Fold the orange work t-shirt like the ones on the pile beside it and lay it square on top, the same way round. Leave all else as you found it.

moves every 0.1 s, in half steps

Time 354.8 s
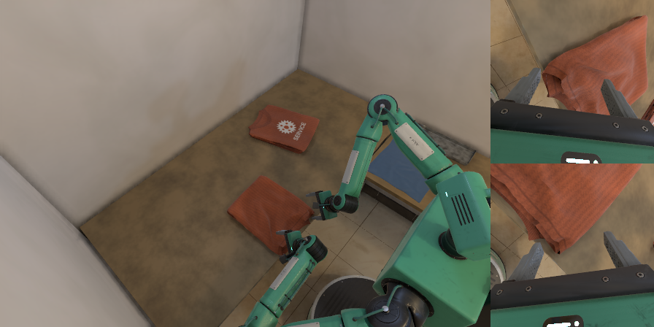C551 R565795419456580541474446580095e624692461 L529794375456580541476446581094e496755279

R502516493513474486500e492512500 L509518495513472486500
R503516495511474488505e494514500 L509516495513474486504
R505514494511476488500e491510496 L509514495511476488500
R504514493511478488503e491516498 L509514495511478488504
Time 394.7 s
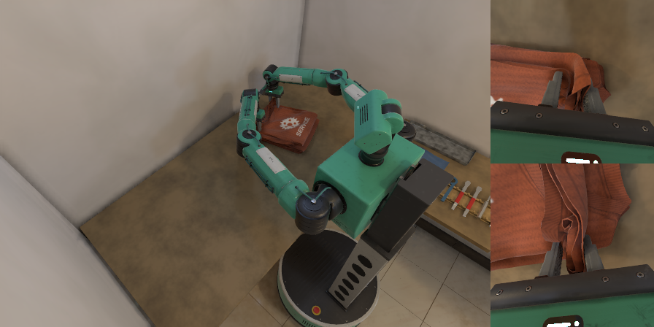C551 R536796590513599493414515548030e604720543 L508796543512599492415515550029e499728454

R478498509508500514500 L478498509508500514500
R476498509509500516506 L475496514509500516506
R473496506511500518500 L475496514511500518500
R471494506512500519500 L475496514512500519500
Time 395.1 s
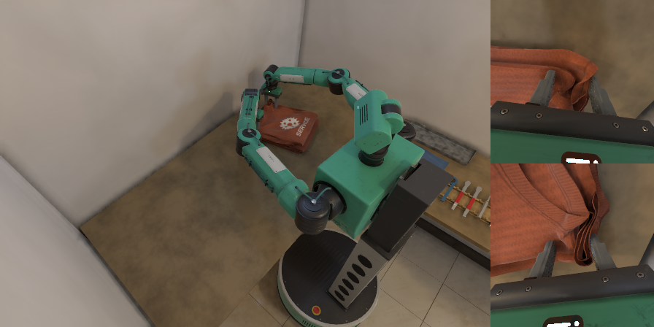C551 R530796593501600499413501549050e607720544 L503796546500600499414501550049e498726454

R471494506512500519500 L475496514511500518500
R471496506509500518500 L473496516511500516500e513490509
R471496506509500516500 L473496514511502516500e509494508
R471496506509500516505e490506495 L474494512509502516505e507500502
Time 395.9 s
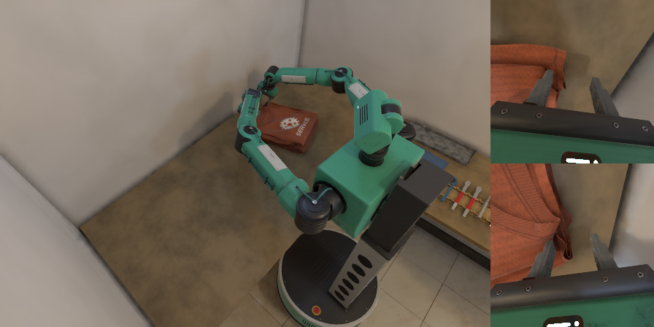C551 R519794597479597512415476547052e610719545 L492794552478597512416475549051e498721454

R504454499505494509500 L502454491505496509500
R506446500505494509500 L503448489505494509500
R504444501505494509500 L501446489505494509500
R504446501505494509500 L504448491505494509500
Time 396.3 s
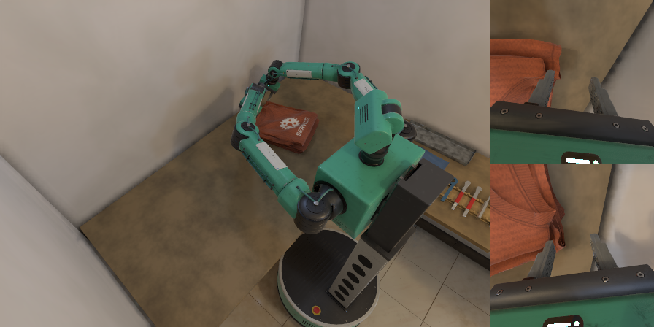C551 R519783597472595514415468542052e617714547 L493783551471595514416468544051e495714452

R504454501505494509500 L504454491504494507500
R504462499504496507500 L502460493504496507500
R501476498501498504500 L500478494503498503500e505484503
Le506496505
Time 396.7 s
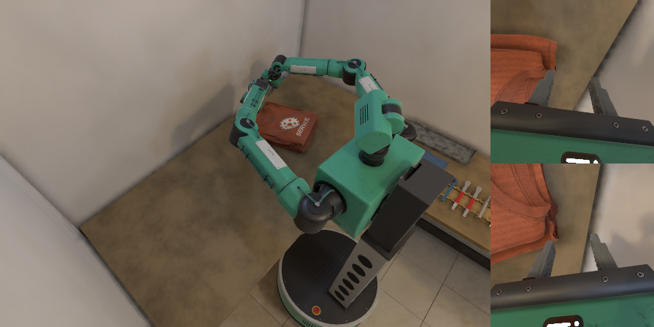C551 R520776598466593516416463539052e622711548 L493775550466593516417463541051e494708451

L501498496
hold
R503496495500500500505 L503496495500500500503
R510488493499506502500 L510488491497506503500
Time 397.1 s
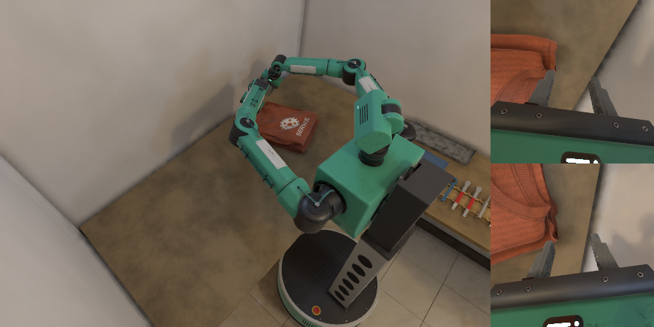C551 R520776598466593515416463539058e622711548 L494775550466593516417463541052e494708451

R518480491497512505500 L516480485495512506505
R526476488493516506500 L524474481495516506500
R527474486492520507505e528482502 L527472480493518506504
R529470485492522507500 L531472476492520507500
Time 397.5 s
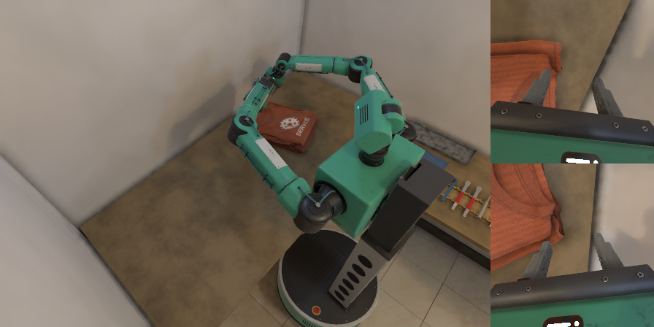C551 R525771596464592515422461550062e629707549 L498771547464592516423461551061e493704449

R533468486492522507504 L533470476492522507505
R535466486492522509500 L534466473492524509500
R537466483492524509505 L536466473490526509505e505470496
R541464482490526509500 L538464472490526509500e508470498
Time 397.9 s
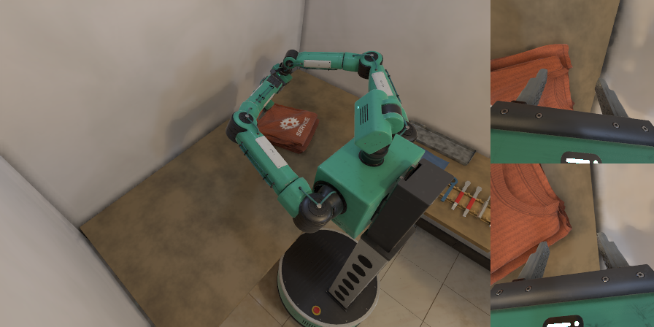C551 R532765593461591516435461565071e640703549 L506764542461591516437461567071e493697447

R542464481488528510506 L542464471490528509505e510468497
R542464481488530510500 L543464469488528510500e509472495
R542464481488530510505 L543462469488528510505e510474497
R544464481488530510500 L543462469488530510500e510472497
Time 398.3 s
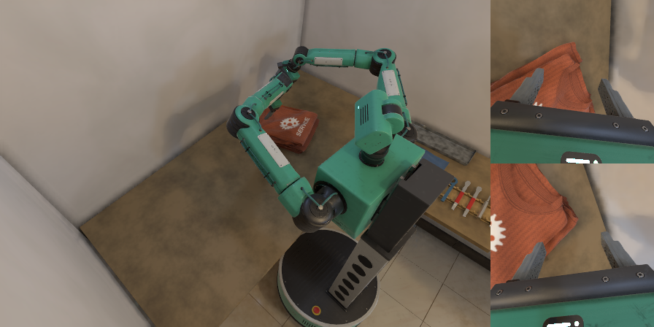C551 R542757590458589517454463581082e653700548 L515757536458589517455463581081e494689446

R546464478488530510506 L545464468488532510506
R548464478488530510500 L544466466488532510500
R548466478488530510503 L544468466489530512504
R546466478489530512500 L544468466489530514500
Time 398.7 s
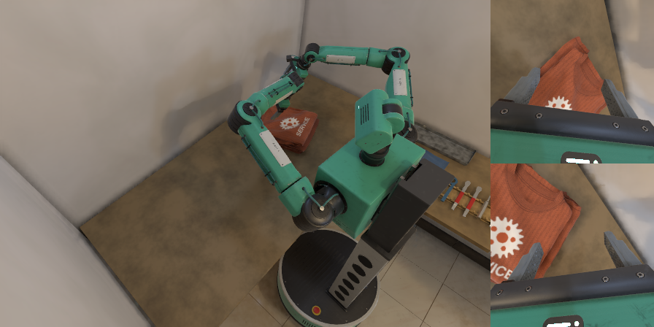C551 R552750586456587520477468592091e665697546 L525749530455587520479468592091e496683444

R547468476490530515503 L544470466487530514503
R545470476490528515500 L544470466490528515500e525468499
R543470477490528515504 L544470466490528515503
R543472475490528515500 L543472469490528515500
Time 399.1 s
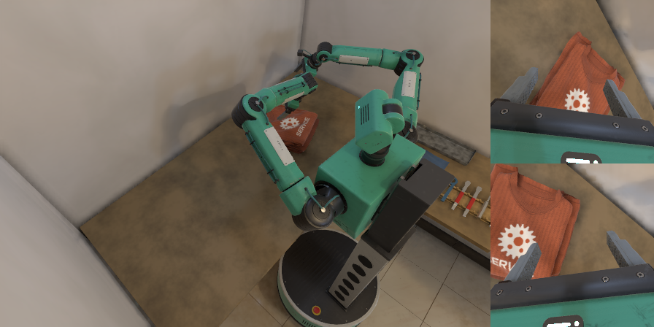C551 R562744582450584523502474597098e679699542 L535743523450584524504475597097e501675443

R545472474490528515503 L541474469490528515503
R545474476489528514500 L541474469489528514500
R544476479489526514503 L541474469489526514503
R541476477491524513500 L538476472491524513500e524476497
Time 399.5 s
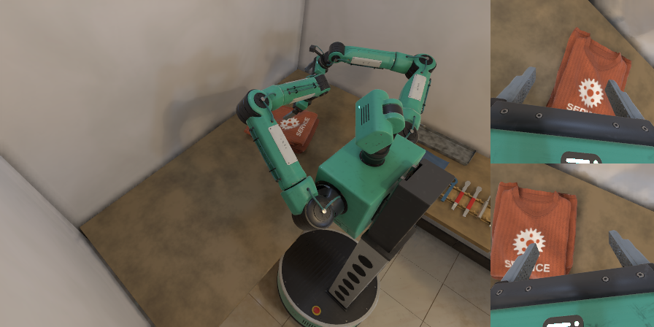C551 R572738578447580528524483596104e691702538 L544738517447580528526484595103e505670443

R541478477491524513500 L536478473491524513500e524476497
R537478477491522511500 L534480473493524512500
R534480480493522510504 L532482474493522510505
R532484482495520510500 L529484477493520510500
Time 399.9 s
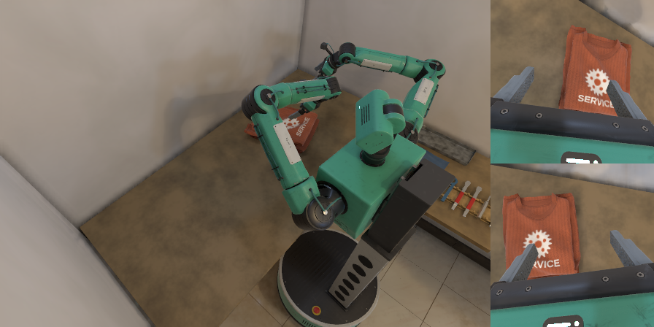C551 R581734574445577532542492591108e700706533 L552734512445577533544493590108e509665442

R530486483495518510500 L527486480495518510500
R527486484494516508500 L524488481494516508500
R523488485493514506500 L520490482496512507500
R511494488497508503500 L509494489497508505500
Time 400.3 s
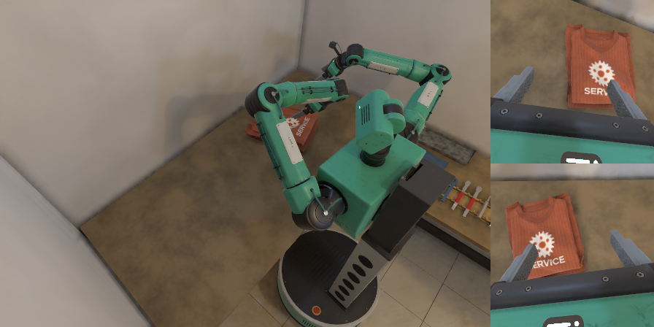C551 R587732571444575536553499585108e706709529 L557731509444575536554500584108e512663441

L503496495
R499498496
hold
R501500496500500500497 L501502498500500500496
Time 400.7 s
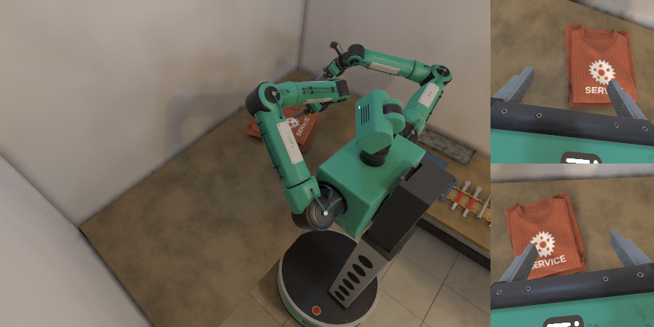C551 R587732571444575536554500584108e706710529 L557731509444574537556501583108e512662441

R500512492499498496500 L505512503499498496500
R497526490496498493492 L507526510496496493492
R495536489493496490500e490490507 L507538517495496489500
R494544487492496488492 L509544518494498487491e502532522
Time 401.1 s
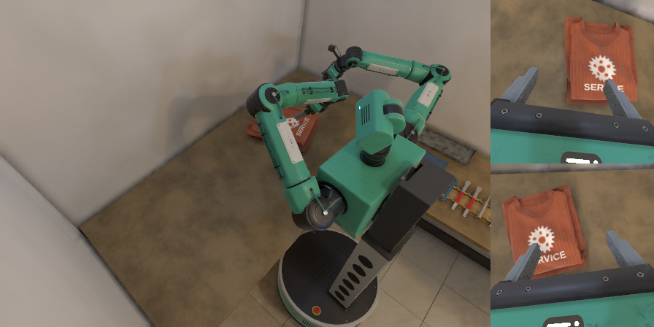C551 R587737569447578533552500585098e705709530 L559737511447578533554500584098e513667445

R496548485494496487500 L509548518492496488500
R497554482494496485490 L511552518492496486491
R495558483491494484500 L514558519491496484500
R494560485491494484490 L511562518491494484491
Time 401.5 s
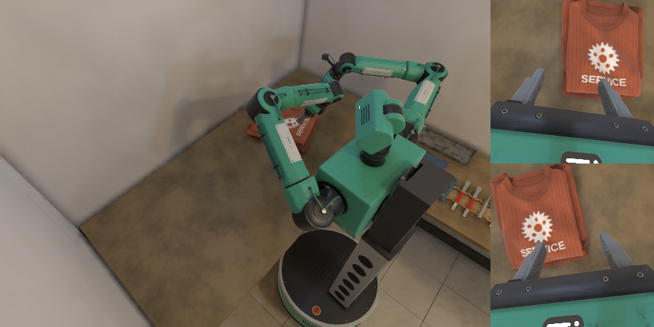C551 R586749566455585527549499587080e701708532 L561748516455585527551500586080e512676450

R496562485491494484500 L509564516491494484500
R500564485491496484491 L510564514493494483490e498550521
R500564485491496482500 L511564509491494484500e497550520
R498562486491494482490 L509564508491496482491e493556519
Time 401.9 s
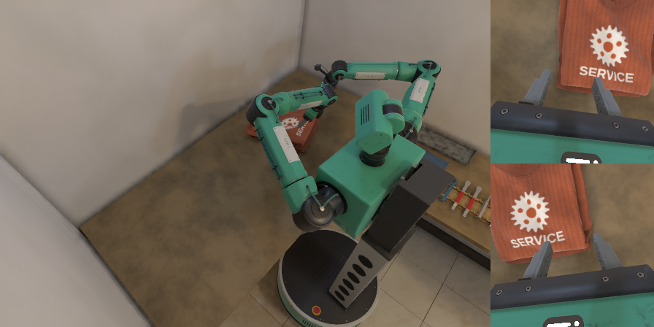C551 R585764564466592519546499589061e695707536 L564763520465592518547500588061e512687455

R499562488491494484500 L506564507491496482500e490556515
R500560492491496484495 L506562505491494484494
R502556493491496484500 L504558501494496485500
R504554493492496486500e463498517 L504556499494498485500
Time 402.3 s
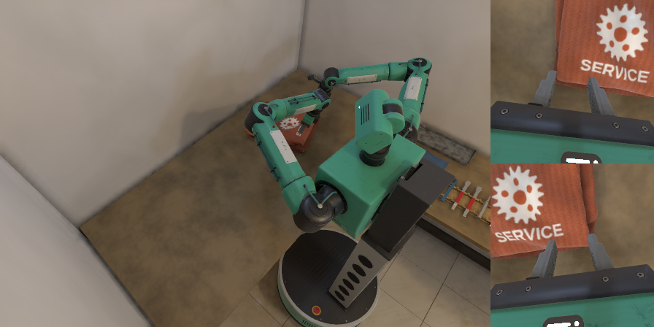C551 R585777563477597511542500591046e688707540 L565777521476596511544501590046e509698457

R502550491494498487500 L501552498494498485500
R500542494495500489500 L503548497494498487500
R501538496495500489500 L503540497495500491500
R502534499498500492500 L503534497496500493500e499526502
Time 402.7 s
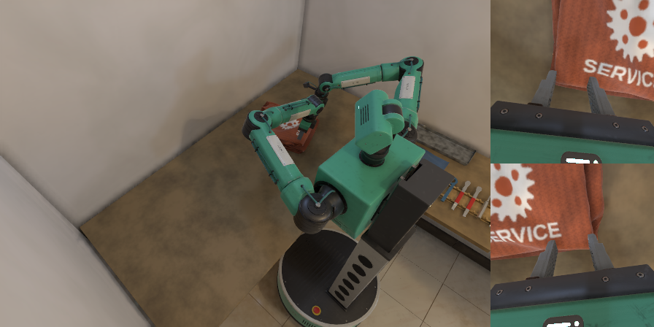C551 R586788562486599506542500591046e682707543 L565788521485599506543501590046e507708458

R501530498499500496500 L503530495498500494500
R501526496 L503528495
R501524496 L501526496
R501520498 L501522498
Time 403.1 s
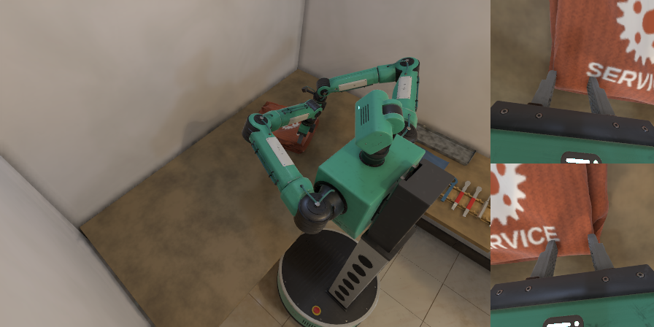C551 R586794562488599506542500591046e680709544 L566795521487599505543501590046e507712458

R501518498 L499518498
R501514498 L499514498
R499510498 L499510498
R499506498 L501508498
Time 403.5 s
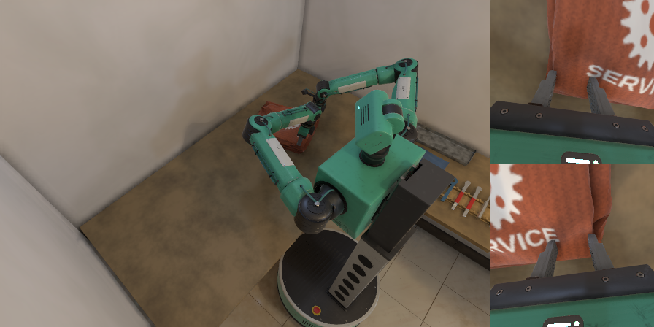C551 R586798562488599506542500591046e679710544 L566798521487599506543500590046e507714459

R499504498
hold
L499500496
hold
hold
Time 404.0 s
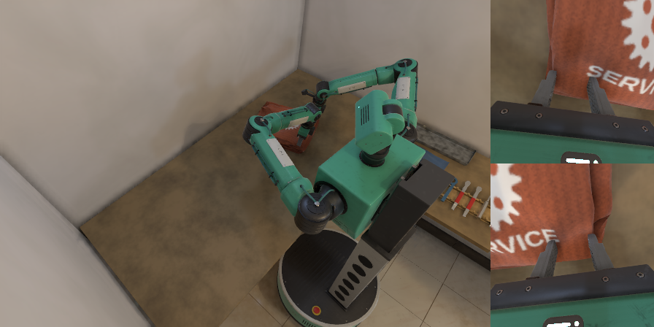C551 R586798562488599506542500591046e679711544 L566799521487599506543500590046e507714459

hold
hold
R499486498501500502505 L499486498501500502504
R499472498503500503504e505486496 L499470498501500504500
R499460498504500505497e513488494 L499460496502500506500
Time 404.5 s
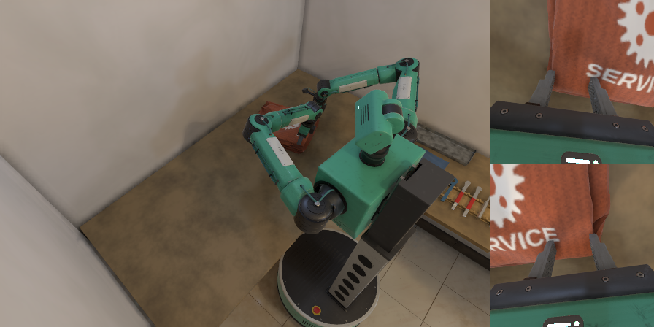C551 R586795562486599507542500591048e680709544 L566795521486599506543501590050e507712459

R499454498504500505500e517492493 L499454496504500505500
R499452498504500505504e514490492 L499450496504500507500
R498448499504500507507 L497448497504500507506e508464498
R500446500502500508500 L499444496504500507500e510458497
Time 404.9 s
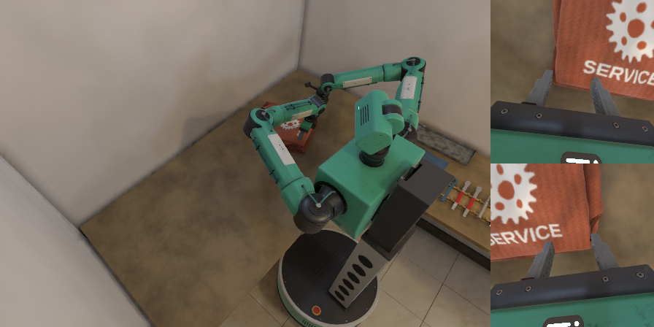C551 R586784562481598509542500591055e684707542 L565784521481598509543500590056e508705458

R500444500502500508508 L497440497505502509507
R500442500505502511500 L498440494506504513500
R500436500508504514508 L496438493508504514508
R502434499511506516500 L497436490509504516500
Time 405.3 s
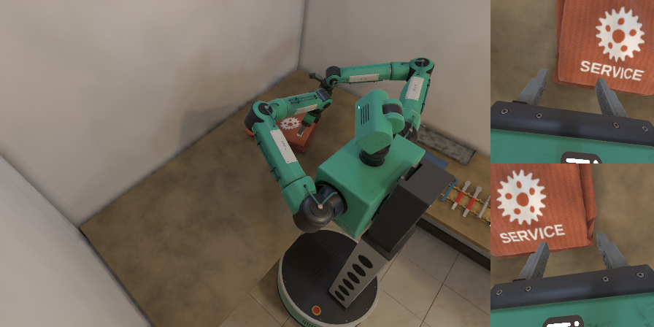C551 R586772563472595514543500590071e691706538 L565771520472595514546500589071e510695457

R502434501511506516508 L497436488509504516508
R503436503509504516500 L496434485509506516500e513448488
R503434503509504516508 L492434481509506516508e512444484
R505434503509506516500 L492436479509504516500
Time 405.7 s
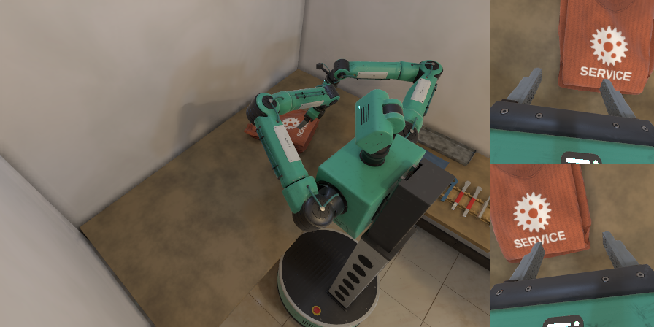C551 R587758564462590522547499588087e698707534 L564757517461589522549500587087e512683454

R507436502509506516507 L493438477509504516507
R507438502509504516500 L495440474509506516500
R507440502509504516507 L495442474508506514506
R509444504508504514500 L495446474508504514500
